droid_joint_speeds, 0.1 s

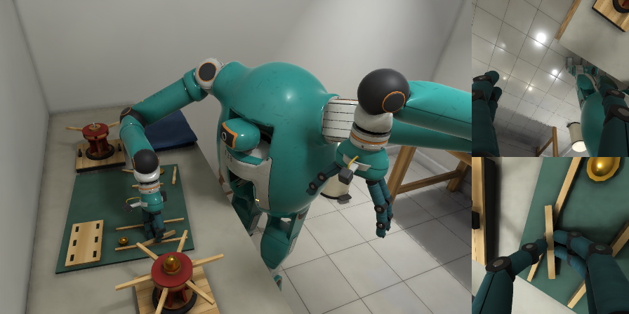R joints 47 48 -51 116 -122 77 -12, 401 -98 29, 17 30 -94, -15 -94 -32, 6, tips 0 -12 145, 12 11 147, -12 11 146. L joints 117 110 -80 125 -58 105 -48, 271 368 367, 0 0 -100, 0 -100 0, 126, tips 0 75 145, 12 -74 147, -12 -74 147. Torso joints 487. Base. Camera 769 502 792, -63 -53 -57, -66 75 4

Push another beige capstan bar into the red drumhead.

[0.00, 0.00, 0.00, 0.00, 0.00, 0.00, 0.00, 1.00, 0.000, 0.014, -0.008, 0.000, -0.010, -0.003, 0.000, -0.010, -0.007, 0.00, 0.00, 0.00, 0.00, 0.00, 0.00, 0.00, 0.00, 0.000, 0.000, 0.000, 0.000, 0.000, 0.000, 0.000, 0.000, 0.000, 0.000, 0.000, 0.000, 0.00]
